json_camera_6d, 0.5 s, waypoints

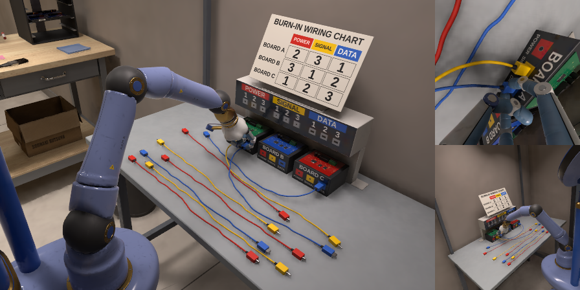R 97 1 1269, 37 53 76, 64 -74 20, 22, tips 0 28 102, 14 2 143, -14 3 143. Base. Camera 1569, 3 -85 -53
{"arm": {"position": [0.097, 0.001, 1.269], "rotation": [-0.667, -0.417, 0.617, 0.645, -0.738, 0.198], "gripper": 0.022, "thumb": [0.000, 0.028, 0.102], "index": [0.014, 0.002, 0.143], "middle": [-0.014, 0.003, 0.143]}, "base": [0.000, 0.000, 0.000]}

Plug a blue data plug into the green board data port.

{"arm": {"position": [0.095, 0.002, 1.268], "rotation": [-0.667, -0.416, 0.618, 0.645, -0.738, 0.199], "gripper": 0.027, "thumb": [0.000, 0.028, 0.101], "index": [0.020, 0.007, 0.143], "middle": [-0.018, 0.008, 0.142]}, "base": [0.000, 0.000, 0.000]}
